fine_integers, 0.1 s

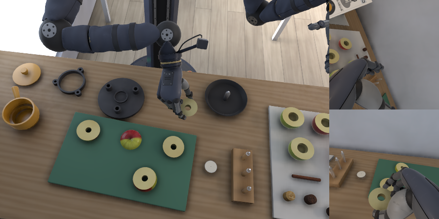R 529 46 114, 24 44 -86, 91 -42 4, 32, tips 15 12 124, 14 76 125, 6 44 69, -10 41 61, -21 40 55. L 477 371 322, 58 -82 -1, -75 -53 39, 96, tips 15 12 123, 21 -106 124, 4 -106 125, -13 -107 122, -28 -104 102. Camera 868 -56 797, -44 5 -90, 5 100 3
52864,4580,11440,-23614,-15305,-6706,3248,1488,1240,12424,1446,7597,12528,604,4379,6869,-973,4090,6125,-2126,4026,5527,47667,37087,32157,16924,-4867,13636,9600,1502,1196,12309,2111,-10563,12425,399,-10616,12531,-1256,-10691,12154,-2815,-10436,10223

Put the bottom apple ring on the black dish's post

50227,9320,11224,-24542,-14337,-6987,1749,1497,1709,12405,1498,7085,12466,602,4379,6859,-989,4043,6105,-2092,4025,5516,47649,37099,32171,16919,-4877,13636,9600,1500,1195,12310,2112,-10563,12425,399,-10616,12531,-1257,-10691,12154,-2816,-10435,10223
